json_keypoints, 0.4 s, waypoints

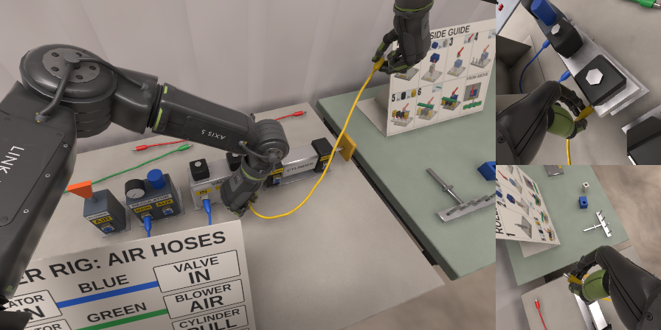R 623 -325 295, 46 23 -86, -45 -77 -45, 10, tips 16 33 125, 24 57 125, 8 57 125, -10 43 55, -22 42 51. L 400 -7 54, 5 -31 -95, 23 -92 31, 11, tips 14 -31 124, 24 -59 126, 6 -56 125, -10 -40 66, -21 -39 59. Base. Camera 99 -4 599, 61 -1 -80, -2 -100 0
{"right": {"points": [567.3, -352.6, 397.5, 629.1, -313.1, 301.4, 615.9, -335.9, 288.1], "thumb": [16.2, 32.8, 124.8], "index": [24.3, 57.3, 125.4], "middle": [7.8, 57.3, 125.4], "ring": [-10.5, 43.3, 55.5], "little": [-21.9, 41.6, 50.7]}, "left": {"points": [393.9, 30.1, 168.1, 403.5, -21.0, 58.9, 396.3, 7.7, 49.3], "thumb": [14.5, -31.2, 124.1], "index": [23.5, -59.1, 125.9], "middle": [6.1, -55.5, 125.5], "ring": [-10.1, -40.0, 66.2], "little": [-21.2, -38.9, 59.4]}, "base": [0.0, 0.0, 0.000]}

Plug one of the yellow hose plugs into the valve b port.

{"right": {"points": [567.3, -352.9, 397.5, 627.1, -317.0, 299.3, 618.1, -332.5, 290.3], "thumb": [20.3, 61.7, 112.8], "index": [21.3, 43.8, 120.1], "middle": [5.5, 42.8, 117.8], "ring": [-10.7, 43.7, 55.3], "little": [-21.5, 41.6, 50.6]}, "left": {"points": [394.2, 29.9, 168.1, 402.6, -16.1, 57.1, 397.9, 2.4, 50.9], "thumb": [16.4, -47.1, 119.0], "index": [22.6, -49.2, 122.3], "middle": [6.1, -47.4, 121.7], "ring": [-10.1, -40.0, 63.2], "little": [-20.2, -38.9, 56.4]}, "base": [0.0, -0.1, 0.000]}
